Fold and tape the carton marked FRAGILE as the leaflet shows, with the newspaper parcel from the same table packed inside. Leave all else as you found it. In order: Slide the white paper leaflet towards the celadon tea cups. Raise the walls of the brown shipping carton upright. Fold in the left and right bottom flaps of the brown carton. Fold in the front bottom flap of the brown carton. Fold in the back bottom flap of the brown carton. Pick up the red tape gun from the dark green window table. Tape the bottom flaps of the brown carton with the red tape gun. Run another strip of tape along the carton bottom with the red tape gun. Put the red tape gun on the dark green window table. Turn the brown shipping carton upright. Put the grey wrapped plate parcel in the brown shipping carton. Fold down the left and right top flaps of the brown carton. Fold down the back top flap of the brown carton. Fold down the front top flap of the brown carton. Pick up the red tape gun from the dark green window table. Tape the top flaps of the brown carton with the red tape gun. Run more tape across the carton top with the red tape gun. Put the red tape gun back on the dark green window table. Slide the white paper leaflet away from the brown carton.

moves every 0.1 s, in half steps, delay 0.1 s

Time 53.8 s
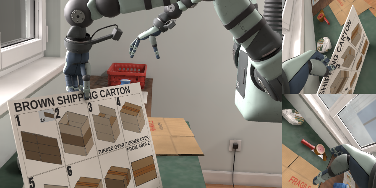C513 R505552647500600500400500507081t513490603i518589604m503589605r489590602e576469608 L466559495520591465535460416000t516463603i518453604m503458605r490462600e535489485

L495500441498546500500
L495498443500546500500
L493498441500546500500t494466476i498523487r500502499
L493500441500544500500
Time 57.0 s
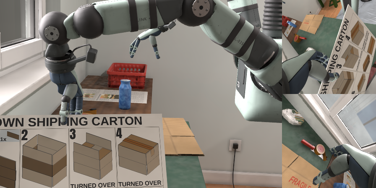C513 R505552647500600500400500507081t513490603i518589604m503589605r489590602e576469608 L462567471494591460478460411036t513485605i518437605m503437606r490437602e528501478

L504470513
L505444525
L504430529
L503434527
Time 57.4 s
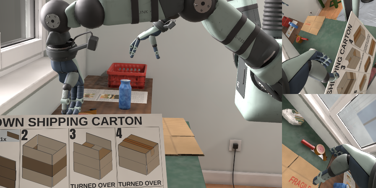C513 R505552647500600500400500507081t513490603i518589604m503589605r489590602e576469608 L463557475494591460478459411036t513485605i518437605m503437606r490437602e530498479

L502460516
hold
L502498500
hold
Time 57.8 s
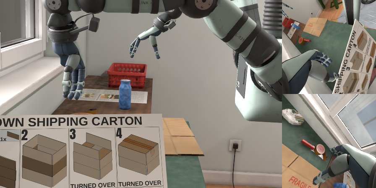C513 R505552647500600500400500507081t513490603i518589604m503589605r489590602e576469608 L462552477494591460478459411036t513485605i518437605m503437606r490437602e530497480

hold
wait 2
L504498502
hold
hold
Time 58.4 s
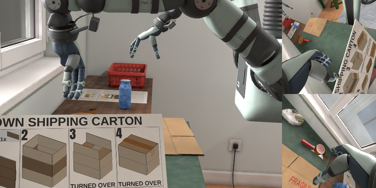C513 R505552647500600500400500507081t513490603i518589604m503589605r489590602e576469608 L462552478494591460478459411036t513485605i518437605m503437606r490437602e530497480

hold
B499499500
B496494501
B492487502
B488481504
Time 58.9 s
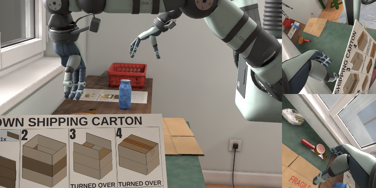C513 R506552648500600500400500506081t513490603i518589604m503589605r489590602e578469610 L464552479494592460478460411036t513485605i518437605m503437606r490437602e532497482

B484475505
B480469505
B476463506
B473458507
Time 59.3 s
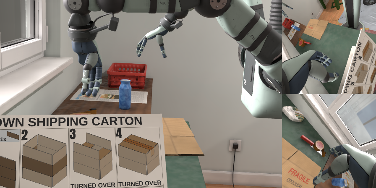C513 R514552660500600500400500505081t513490603i518589604m503589605r489590602e586469623 L475552490495591460479460411036t513485605i518437605m503437606r490437602e543497494

B470454508
B467450509
B465446510
B464443510
